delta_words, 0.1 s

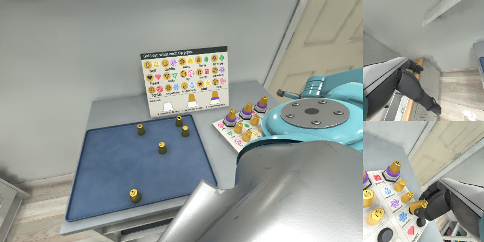R 458 479 485, 0 100 0, 67 0 74, 22, tips 16 27 125, 21 64 125, 3 63 125. L -506 -22 29, 0 100 0, 79 0 -62, 96, tips 15 12 123, 21 -106 124, 4 -106 125. Base. Head -52 46. Camera 1405, 0 72 69, 100 0 0

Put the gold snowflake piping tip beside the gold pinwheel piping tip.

R right 20 down 12 away 3 cw 2 close 14t500512497i500494499m501494497 L right 0 B500500500
